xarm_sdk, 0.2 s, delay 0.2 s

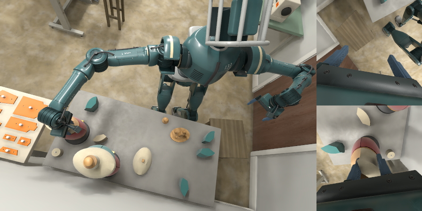R 370 -677 982, -1 0 -100, 99 -15 -1, 39. L 280 310 1043, 0 0 -100, -80 -59 0, 106. Base. Camera 552 -374 1835, -34 15 -93, 3 99 15
right.set_servo_cartesian([369.8, -677.0, 982.1, -179.7, 0.2, 81.3])
right.set_gripper_position(302)
left.set_servo_cartesian([280.3, 309.8, 1043.4, -180.0, 0.0, -53.6])
left.set_gripper_position(819)
base.move(0.0, 0.0, 0.0)

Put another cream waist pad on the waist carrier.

right.set_servo_cartesian([369.7, -677.1, 981.2, -179.9, -0.1, 81.0])
right.set_gripper_position(418)
